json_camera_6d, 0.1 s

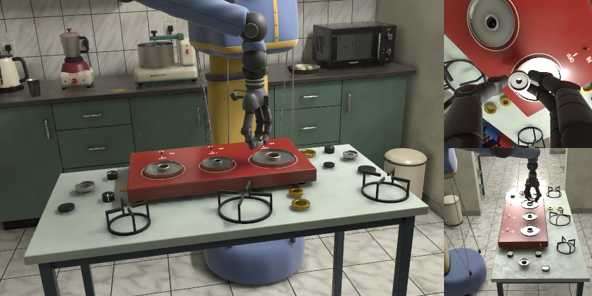R 111 -25 1472, 5 94 35, 54 -32 78, 35, tips 0 -29 176, 15 28 178, -15 28 178. Base. Camera 632, -5 -94 -34
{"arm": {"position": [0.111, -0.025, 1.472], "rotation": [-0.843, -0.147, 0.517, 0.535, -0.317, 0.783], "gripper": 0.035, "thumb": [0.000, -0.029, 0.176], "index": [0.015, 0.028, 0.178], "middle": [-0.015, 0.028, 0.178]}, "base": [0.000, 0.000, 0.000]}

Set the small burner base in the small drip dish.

{"arm": {"position": [0.069, -0.024, 1.472], "rotation": [-0.824, -0.165, 0.542, 0.565, -0.311, 0.764], "gripper": 0.020, "thumb": [0.000, -0.020, 0.174], "index": [0.015, 0.022, 0.176], "middle": [-0.015, 0.022, 0.176]}, "base": [0.000, 0.000, 0.000]}
